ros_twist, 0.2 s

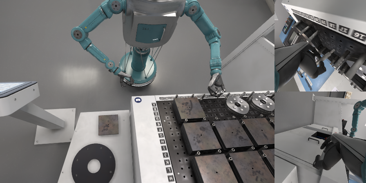R 458 -167 115, 80 17 -57, -21 98 0, 15, tips 17 26 106, 17 68 107, 6 44 74. L 657 381 401, 92 36 16, -39 91 17, 2, tips 18 -34 106, 19 -57 107, 6 -45 63. Base. Camera 930 -245 1217, -36 12 -92, 8 99 10

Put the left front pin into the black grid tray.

right_twist: {linear: {x: 0.000, y: 0.000, z: 0.000}, angular: {x: 0.00, y: 0.00, z: 0.00}}
right_gripper: {position: 0.015}
right_thumb: {thumb_x: 0.000, thumb_y: 0.000, thumb_z: 0.000}
right_index: {index_x: 0.000, index_y: 0.000, index_z: 0.000}
right_middle: {middle_x: 0.000, middle_y: 0.000, middle_z: 0.000}
left_twist: {linear: {x: 0.026, y: -0.006, z: -0.074}, angular: {x: -0.02, y: -0.05, z: -0.01}}
left_gripper: {position: 0.001}
left_thumb: {thumb_x: 0.000, thumb_y: 0.000, thumb_z: 0.000}
left_index: {index_x: 0.000, index_y: 0.000, index_z: 0.000}
left_middle: {middle_x: 0.000, middle_y: 0.000, middle_z: 0.000}
cmd_vel: {linear: {x: 0.000, y: 0.000}, angular: {z: 0.00}}
